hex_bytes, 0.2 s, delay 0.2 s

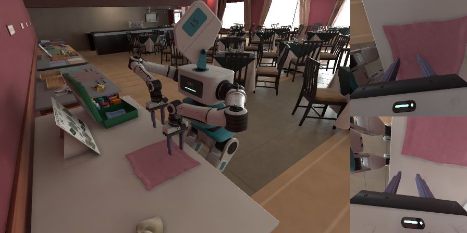R -125 611 1029, 0 100 1, -83 1 -56, 51. L -17 646 807, -1 100 0, -82 -1 -57, 62. Base. Camera 1500, -2 48 88, 100 3 0

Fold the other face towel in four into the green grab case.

9777D48B280080080099F9C17418037FC8097FC9BE800800800
